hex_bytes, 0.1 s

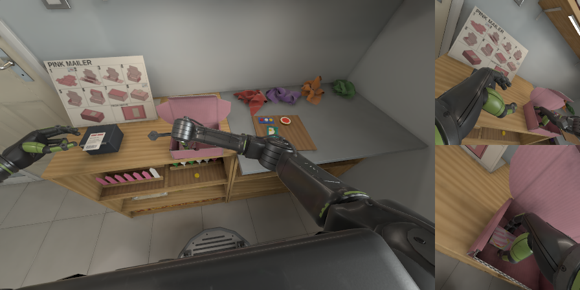R -138 524 414, 0 100 0, -17 0 99, 51, tips 15 14 124, 24 80 126, 6 80 125, -10 43 56, -22 41 51. L -461 352 303, 87 26 42, 43 0 -90, 41, tips 15 -19 124, 23 -75 125, 6 -75 125, -10 -41 66, -21 -39 60. Base. Head -8 52. Camera 541, 0 79 62, 100 0 0

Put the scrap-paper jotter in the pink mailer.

8008008008008008005B18007EB8007FF8147FF8008168008017EB8157FD7F1812800800800800800800923800800800800800800800800800800800800800800800800800800800800
